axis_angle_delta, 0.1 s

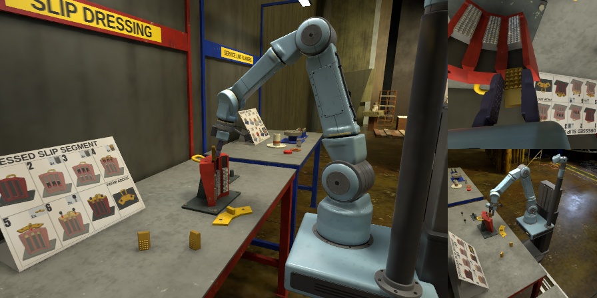R 491 -40 213, 22 10 -97, -43 90 0, 25. Base. Camera 66 818 440, 41 -88 -22, -91 -42 0

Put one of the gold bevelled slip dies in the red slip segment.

position: 0.0 0.1 -0.8; rotation: -0.31 0.95 0.01 0.7; gripper: 0.0
base: 0.0 0.0 0.0
